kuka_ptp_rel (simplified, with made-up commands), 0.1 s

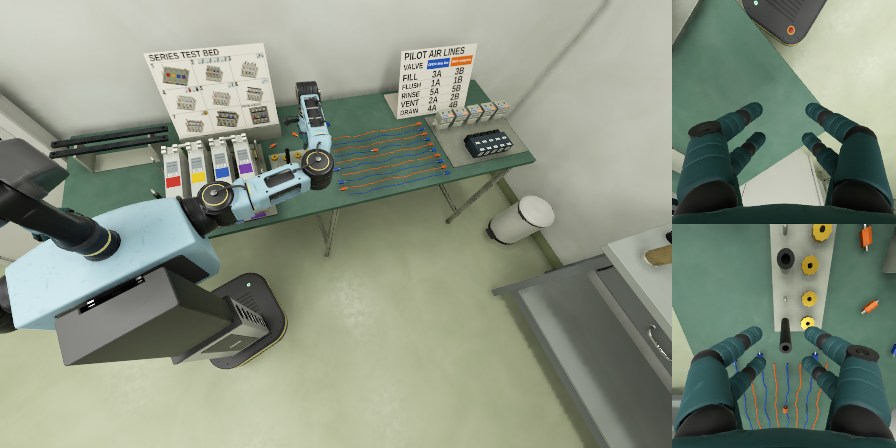R joints 92 102 -89 82 89 -93 -4, 318 -639 155, 0 0 -100, 96 -27 0, 42, tips 19 -30 131, 19 29 131, -19 28 131, -19 -29 131. L joints 86 65 -80 136 93 -95 13, 339 195 165, 0 0 -100, -53 85 0, 43, tips 19 29 131, 19 -30 131, -19 -29 131, -19 29 131. Torso joints 724. Base. Camera -337 -260 966, 31 -30 -90, -55 -83 9

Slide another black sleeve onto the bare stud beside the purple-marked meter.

R: PTP_REL {A1 -0.83, A2 -0.14, A3 -1.20, A4 -0.05, A5 0.44, A6 1.98, A7 0.08}
R: GRIP(41.6)
L: GRIP(42.6)
